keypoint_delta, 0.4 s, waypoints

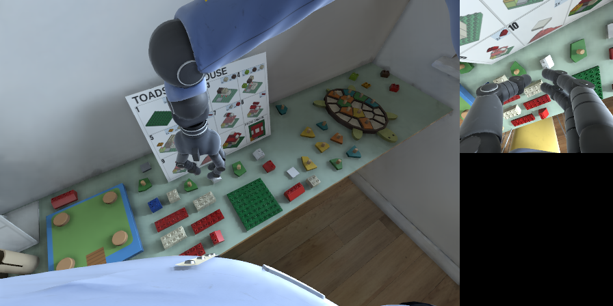R -78 518 303, 1 100 -1, 100 -1 1, 18, tips 0 -21 176, 15 19 178, -15 19 178. Base. Camera 610, 0 82 58, 100 0 0

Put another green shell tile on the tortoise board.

R451518483494499500503500502t500500500i500500501m500500500 B500500500
